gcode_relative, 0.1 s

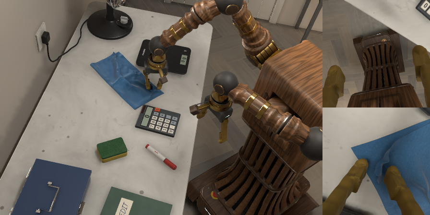R 401 -418 768, 0 0 -100, 86 -50 0, 27. L 425 -62 919, 0 0 -100, 0 -100 0, 100. Camera 1096 444 1965, -42 -48 -77, -82 56 10

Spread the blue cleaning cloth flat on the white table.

T1 G91 G1 X0.0 Y0.0 Z0.0 A-0.1 B0.0 C-0.7 S0.0
